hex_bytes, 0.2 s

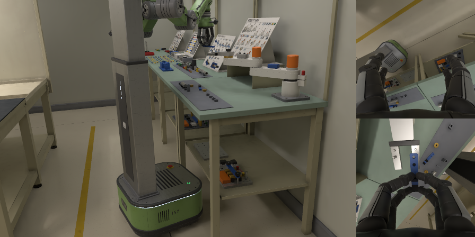R 159 150 1917, 0 100 1, -72 0 -69, 0, tips 19 -9 145, 18 8 146, -18 11 147, -18 -14 147. L -391 204 2209, 0 100 0, 27 0 96, 126, tips 18 74 147, 18 -74 147, -18 -74 147, -18 74 147. Base. Camera 1196, -1 30 95, 100 4 0

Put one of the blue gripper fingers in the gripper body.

88184582D800800800FFF800800800800800800800800800800800800800800800800800800000800800800800800800800800800800800800800800800
